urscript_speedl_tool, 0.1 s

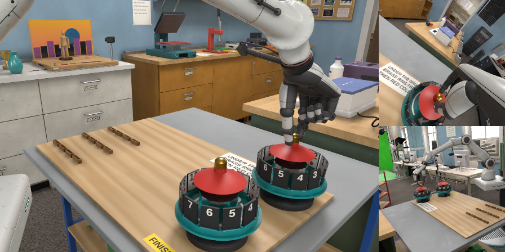R 268 275 711, -1 100 -2, 74 2 68, 15, tips 22 41 177, 22 92 178, 9 62 106, -14 57 94, -30 55 85. Base. Camera 465, 1 34 94, 100 -2 0

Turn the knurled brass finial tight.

speedl(in_tool([0.000, 0.000, 0.000, 0.00, 0.00, 0.00]), a=5)
rq_move(227)
set_thumb([0.000, 0.000, 0.000])
set_index([0.000, 0.000, 0.000])
set_middle([0.000, 0.000, 0.000])
set_ring([0.000, 0.000, 0.000])
set_little([0.000, 0.000, 0.000])
set_base([0.000, 0.000, 0.00])
